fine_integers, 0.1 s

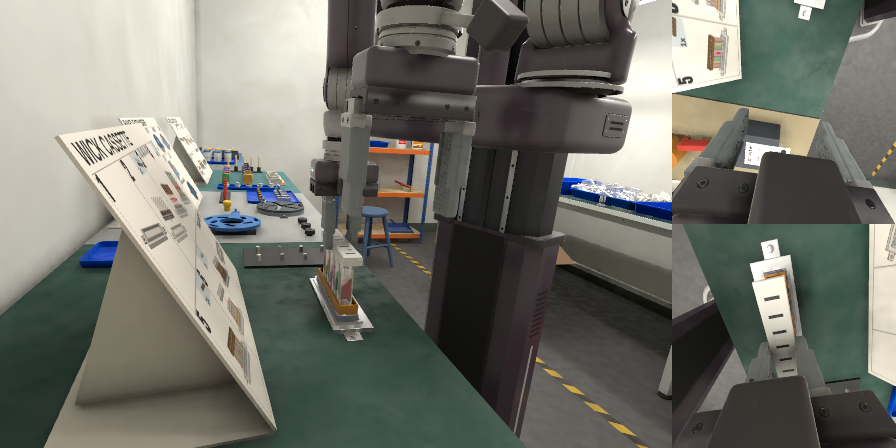R 240 -21 108, 0 0 -100, 92 -38 -1, 28. L 348 205 220, 0 0 -100, -93 38 0, 80. Base. Camera 607 455 284, -58 -78 -24, -81 59 6
24036,-2090,10798,-26086,-17397,20,2752,34787,20452,22023,-17550,26038,-46,7991,0,0,0

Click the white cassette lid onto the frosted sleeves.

24092,-2161,10633,-26085,-17393,13,0,34785,20441,22024,-17544,26028,-32,7991,1,1,0
